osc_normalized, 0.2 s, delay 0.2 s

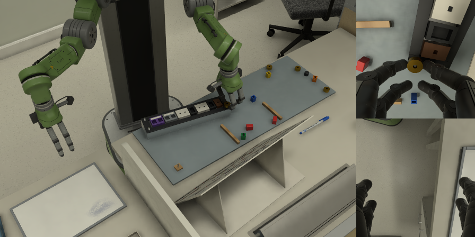R 407 -428 92, 0 0 -100, 97 25 0, 126, tips 18 -74 147, 18 74 147, -18 74 147, -18 -74 147. L 461 192 67, -2 14 -99, -99 -16 0, 21, tips 18 17 147, 18 -20 147, -18 -12 146, -18 12 147. Base. Camera 1370 -361 1129, -63 24 -74, 37 93 -2

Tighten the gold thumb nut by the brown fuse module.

[0.001, -0.003, -0.002, 0.000, 0.000, 0.000, -1.00, 0.000, 0.000, 0.000, 0.000, 0.000, 0.000, 0.000, 0.000, 0.000, 0.000, 0.000, 0.000, 0.005, -0.005, -0.002, 0.000, 0.002, -0.131, 1.00, 0.000, -0.023, -0.020, 0.000, 0.022, -0.034, 0.000, 0.021, -0.017, 0.000, -0.021, -0.023, 0.000, 0.000, 0.000]
